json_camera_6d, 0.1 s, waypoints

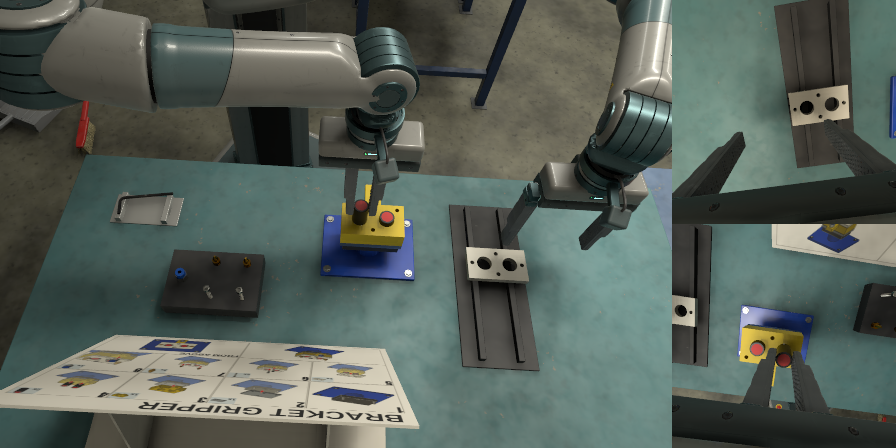R 39 -29 739, -4 51 86, -100 -6 -1, 23. L 340 23 783, -3 51 86, -100 -6 0, 116. Base. Camera 756, 3 -51 -86
{"right": {"position": [0.039, -0.029, 0.739], "rotation": [-0.046, 0.857, -0.513, -0.998, -0.057, -0.007], "gripper": 0.023}, "left": {"position": [0.340, 0.023, 0.783], "rotation": [-0.049, 0.856, -0.514, -0.998, -0.060, -0.005], "gripper": 0.116}, "base": [0.000, 0.000, 0.000]}

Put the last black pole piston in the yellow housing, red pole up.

{"right": {"position": [0.039, -0.026, 0.742], "rotation": [-0.046, 0.857, -0.513, -0.998, -0.058, -0.007], "gripper": 0.000}, "left": {"position": [0.339, 0.023, 0.783], "rotation": [-0.057, 0.852, -0.521, -0.998, -0.064, 0.004], "gripper": 0.116}, "base": [0.001, 0.000, 0.000]}
